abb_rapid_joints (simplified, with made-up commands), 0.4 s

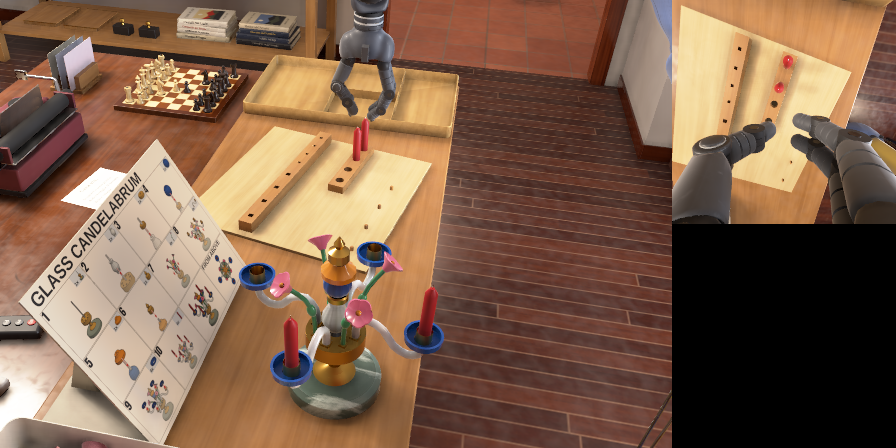R joints 30 128 -58 101 -62 28 -65, 278 -931 184, 2 2 -100, -82 57 0, 20, tips 0 -22 176, 15 20 178, -15 20 178. Torso joints 580. Base. Camera 961 223 861, -38 -71 -59, -89 46 3
MoveAbsJ [30.1,127.6,-57.6,100.5,-62.2,28.4,-65.1], v10, fine, tool0;
g_MoveTo 19.8;
Set_thumb [0.0,-22.0,176.3];
Set_index [15.2,20.3,178.1];
Set_middle [-15.2,20.3,178.0];
Set_torso [580.0];
Set_base [0.0,0.0,0.0];

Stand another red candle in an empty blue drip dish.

MoveAbsJ [29.5,125.6,-61.4,95.6,-59.7,27.8,-68.5], v150, fine, tool0;
g_MoveTo 20.1;
Set_thumb [0.0,-21.6,176.8];
Set_index [15.2,19.7,178.0];
Set_middle [-15.2,20.5,178.6];
Set_base [0.0,-0.1,0.0];
